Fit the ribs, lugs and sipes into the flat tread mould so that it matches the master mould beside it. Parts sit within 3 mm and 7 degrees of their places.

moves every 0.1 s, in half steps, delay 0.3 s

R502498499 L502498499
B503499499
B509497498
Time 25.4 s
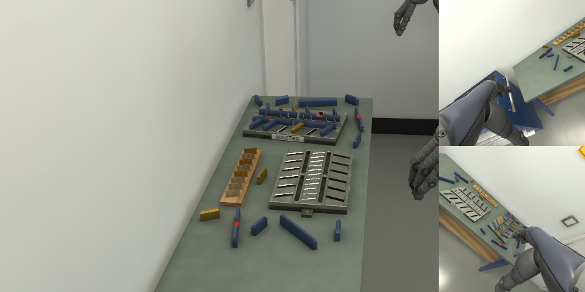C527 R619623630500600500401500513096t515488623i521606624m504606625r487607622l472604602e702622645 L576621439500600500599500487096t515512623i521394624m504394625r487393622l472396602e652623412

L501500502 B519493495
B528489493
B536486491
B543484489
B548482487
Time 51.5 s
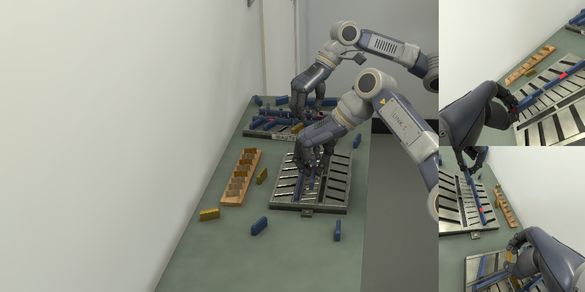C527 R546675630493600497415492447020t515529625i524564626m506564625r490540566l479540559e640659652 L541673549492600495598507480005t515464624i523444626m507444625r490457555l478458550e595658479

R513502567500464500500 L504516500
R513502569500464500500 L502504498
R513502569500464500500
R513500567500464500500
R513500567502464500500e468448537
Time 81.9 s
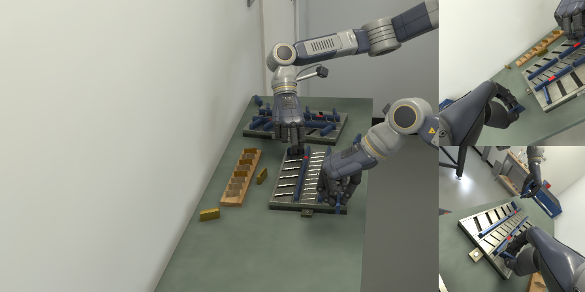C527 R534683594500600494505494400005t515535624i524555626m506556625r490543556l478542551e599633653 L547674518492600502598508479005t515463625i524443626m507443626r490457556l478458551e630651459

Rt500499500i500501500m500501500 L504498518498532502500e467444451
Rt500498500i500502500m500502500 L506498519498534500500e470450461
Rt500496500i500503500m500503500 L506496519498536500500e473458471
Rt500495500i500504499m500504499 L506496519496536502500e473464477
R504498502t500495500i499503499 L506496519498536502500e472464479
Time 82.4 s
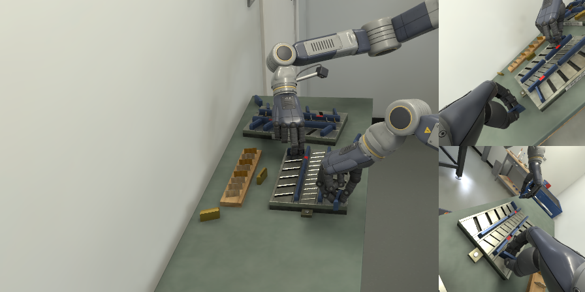C527 R533683594500600494505494400008t515534624i524557626m507558626r490543556l478542551e599633653 L548674522492600502590508456005t515463625i524443626m507443626r490457556l478458551e623640449

R504480502t500494501m500502500 L504498522498536502500e470462479
R504458502500502500500t500494500i500505500m500503500r500499502l500499501 L506498521498536502500
R509452505500510500500t500499500l500498504 L506498519498536502500
R519460508498520500500t500501500i500503500m500502500r500498506l501497504 L506496519498536504500
R525476511498530500500r500499504l501499505 L506496521498536504500
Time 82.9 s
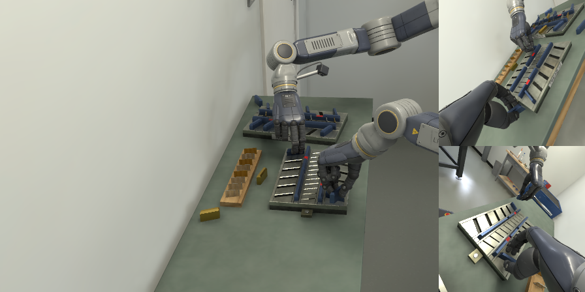C527 R534679594500600494504494400018t515528624i524561625m507562625r490542557l478542551e599631654 L549674528491600502569507428005t515463625i524443626m507443626r490457556l478458551e616630443

R529494513500534500500t500502500 L506496521498536502500i498507498
R532502515500536500500t500501500r500500502l500500503 L506496519498536502500
R531502513500536500500r500500502e555520527 L506496519500536504500
R531500513500536500500r500500502l500500502e553518523 L506498519500536504500
R531500513500536500500r500500502e554520519 L506498519500536502500
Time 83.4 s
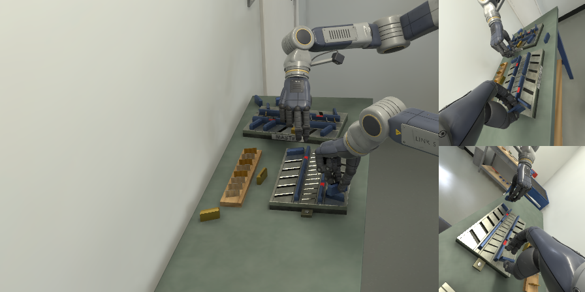C527 R540674597498600494477494403019t515530624i524564625m507564625r490541562l479539557e611636662 L550673533489599503540507409004t515463625i524443626m507444626r490457556l478458551e606621442

R531502513498536500500r500500502e554522513 L506498519500536502500
R529502513500536500500 L504498518498536504500
R529500513500538500500 L504498518498536504500
R531500511500538500500 L506496519500536504500
R531502511500536500500 L506498519500536502500
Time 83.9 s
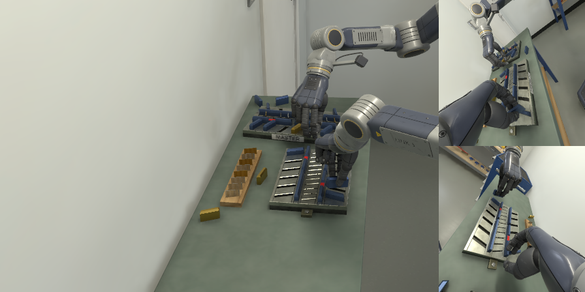C527 R548675601496600495445494417019t515530624i524564625m507564625r490541565l478539559e626641667 L550673538488599507507508401004t515463625i523443626m507444626r490457556l478458551e597619444

R531502513500536500500 L506498519500536502500e462502520
R531502513500536500500 L506498519502536504500e462498522
R531502513500536500500 L504496520502536504500e464502524
R531502513500536500500 L504496518500536504500
R529502511500536500500 L506500518500534502500
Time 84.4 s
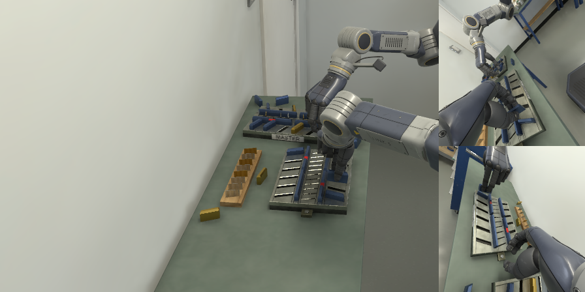C527 R555675604494600496420493441019t515530624i524564625m507564625r490541566l478539559e640649665 L551672544488599512472508404004t515463625i523443626m507444626r490457556l478458551e588620449

R529502511500536500500 L506512516500528502500
R529502513502536500500e534522474 L503524512500522502500
R531502513502536498500 L503530506500514502500
R531500511500536500500 L504530502
R531500511500536500500 L502518500
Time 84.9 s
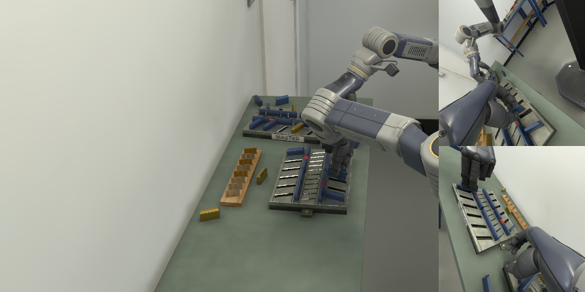C527 R563676608492600498404492472019t515530624i524564625m507564625r490541566l478539559e652656657 L552675548490598515446507416004t515463625i523443626m507444626r490457556l478458551e580623455

R531500511500536500500
R529502513500536500500
R529502513502536500500
R529502511502536500500
R529502511500536500500
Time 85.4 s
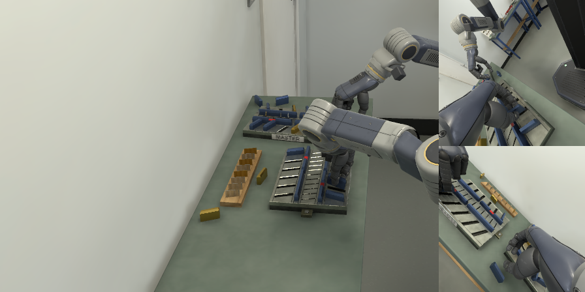C527 R571676611492600500401492507019t515530624i524564625m507564625r490541566l478539559e661660650 L552679548490598516444507418004t515463625i523443626m507444626r490457556l478458551e580625456

R529502511500534500500
R525502510500528498500e496502500
R519502508500520498500e489498507
R513500507502514500500e491498507
R508500501500508500500e494500503
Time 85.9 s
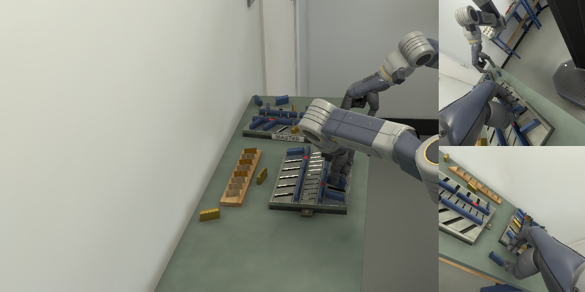C527 R578677614492600503408492538019t515530624i524564625m507564625r490541566l478539559e663661648 L552679548490598516444507417004t515463625i523443626m507444626r490457556l478458551e580625456

hold
hold
hold
R493512495 L502502500502498498500
R487526487 L502506500502496498500e504500498
R484532486 L502508500
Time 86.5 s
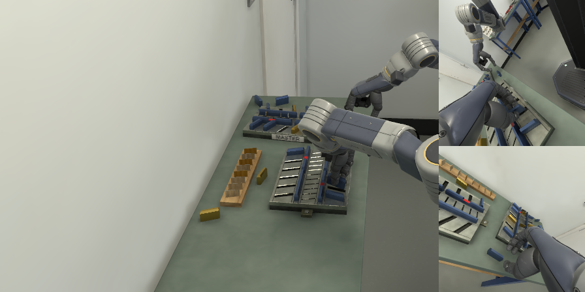C527 R580677615493600503411492544019t515530624i524564625m507564625r490541566l478539559e661660649 L552679549490598516444507417004t515463625i523443626m507444626r490457556l478458551e580625456

R489532487 L502508502
R495528490 L506506501
R499524494t500504500i500496500m500496500 L506504497
R502514498t500505500i500495500 L502502500495500492500
Ri500495500m500495500 L498504502491500487500
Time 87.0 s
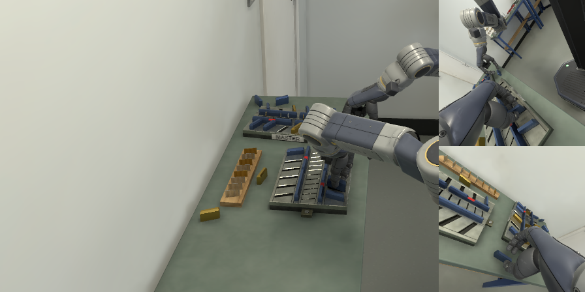C527 R576684612493600503411492544019t515530624i524564625m507564625r490541566l478539559e660661648 L552681549491598516446509417004t515463625i523444626m507444626r490457556l478458551e581626456

Rt500504500i500495500m500495500 L496506504490500485500
Rt500504500i500495500m500495500 L496506504493500487500
Rt500504500i500495500m500495500 L500504502495500492500
Rt500502499i500499499m500499499
Rt500507497i499498498m499498498r500500499l501500499
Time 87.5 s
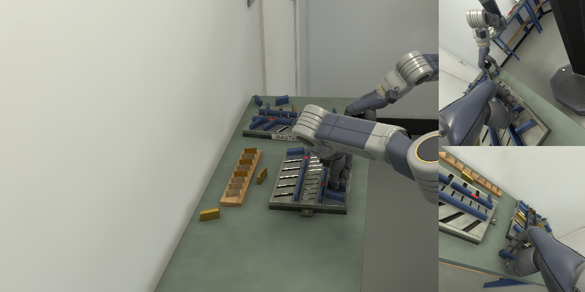C527 R576687611493600503411492544008t515535624i524558626m507558625r490541566l478539559e660661649 L552683549500599510446509416004t515463625i523444626m507444626r490457556l478458551e576625460

R502498502t501512496i499496498m499496498r500500497l501500497 L502500500
R500486502t501512496m499495498
R500470500i499495499m500495498r500500497
R502454498i499494498r500500497l500500498
R503446494t501510497l500500498e485528449
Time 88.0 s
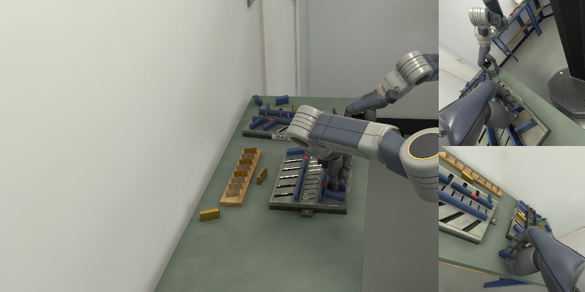C527 R576686612493600503411492544005t515536624i524557625m506557625r490541564l479539557e660661648 L552683549502600509447509416004t515463625i523444626m507444626r490457556l478458551e575625461

R508454477r500500497l500501498e480530440
R512470461
R512486461r500501497l500501498
R509496471
R506500483
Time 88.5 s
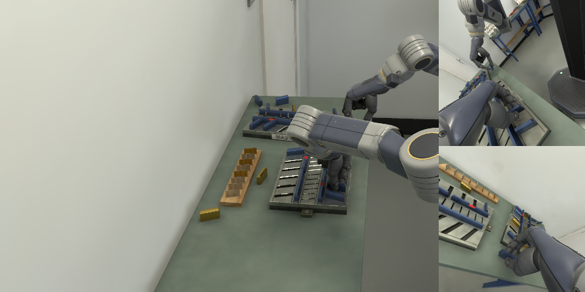C527 R577675608493600503411492544005t515536624i524556625m506557625r490540560l479540554e655667637 L552683549502600509447509416004t515463625i523444626m507444626r490457556l478458551e575625461

Rr499501499l500501498
hold
hold
R498498498502492500500r500501499 L502502500
R495498494502484500500 L502504500t502490497i499505498m499505498
